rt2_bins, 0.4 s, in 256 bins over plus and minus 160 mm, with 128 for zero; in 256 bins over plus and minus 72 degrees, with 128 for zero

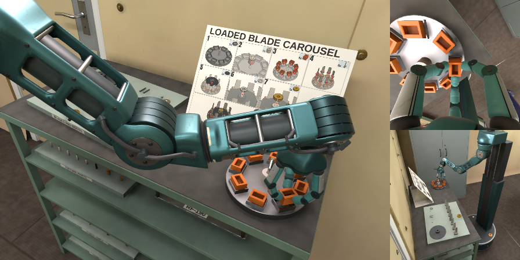R 294 -479 60, 0 0 -100, -100 -6 0, 25, tips 0 -22 152, 19 11 152, -17 10 152. Base. Camera -165 -396 523, 77 22 -59, 30 -95 4

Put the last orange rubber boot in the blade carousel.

0 126 130 124 127 127 129 237 128 126 129 132 130 130 124 130 130 128 128 128
